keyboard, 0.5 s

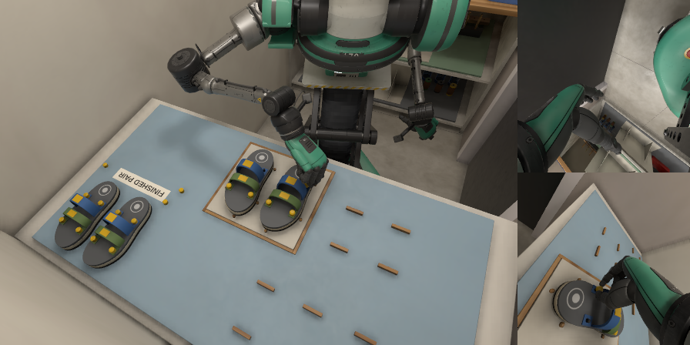R 54 682 446, -17 96 -22, 79 0 -61, 2, tips 15 35 125, 16 59 125, 6 44 68, -10 42 60, -21 41 54. L 494 943 837, -5 61 79, -72 -57 39, 96, tips 15 12 123, 21 -106 124, 4 -106 125, -13 -107 122, -28 -104 102. Base. Camera 1596, -8 81 58, 99 10 0

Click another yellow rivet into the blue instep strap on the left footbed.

R> a2 f2 s2 x2
